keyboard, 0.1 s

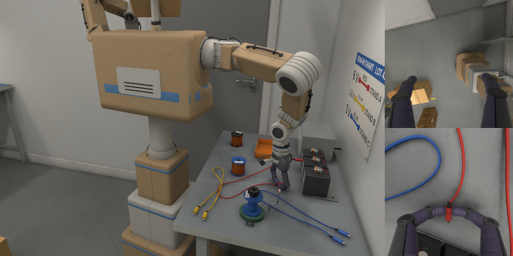R 319 606 865, 6 100 1, -19 0 98, 9, tips 0 -13 130, 0 13 130. L -321 281 1549, 0 100 0, 89 0 -46, 126, tips 0 75 146, 0 -74 147. Base. Camera 604, 0 39 92, 100 1 0

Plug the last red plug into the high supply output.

R> r1 w1 x9 thumb 0 3 -3 index 0 -5 -3
